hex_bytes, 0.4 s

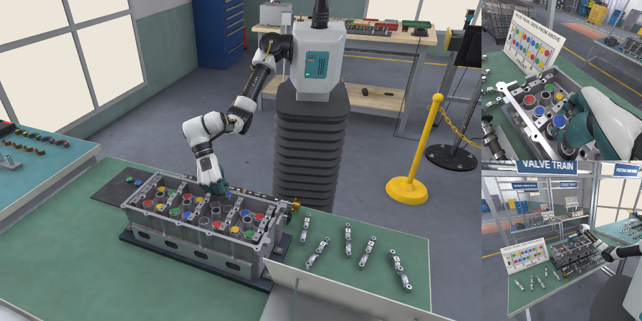R -63 674 797, 37 93 1, 3 0 -100, 12, tips 15 29 124, 15 65 125, 7 45 63, -10 42 56, -22 42 51. Base. Camera 853, -1 57 82, 100 3 0

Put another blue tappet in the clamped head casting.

7D780F89C8047ED7FBFFF800800800800800800800800800800800800800800800800800800
